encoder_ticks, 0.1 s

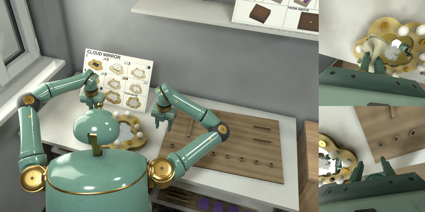R joints 129 62 -75 121 -123 144 32, 454 -275 142, 0 0 -100, -41 -91 0, 50. L joints 147 15 -111 81 -89 105 10, 588 67 135, 0 1 -100, -25 -97 0, 14. Torso joints 106. Base. Camera -585 -162 1163, 76 -7 -65, -7 -100 2
3516,2752,1197,3427,644,3684,2416,50,3716,2221,784,2964,1041,3238,2167,14,106,0,0,2048

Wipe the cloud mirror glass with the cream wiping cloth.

3515,2752,1197,3427,645,3684,2417,50,3705,2172,810,2962,1048,3225,2224,10,106,0,0,2048
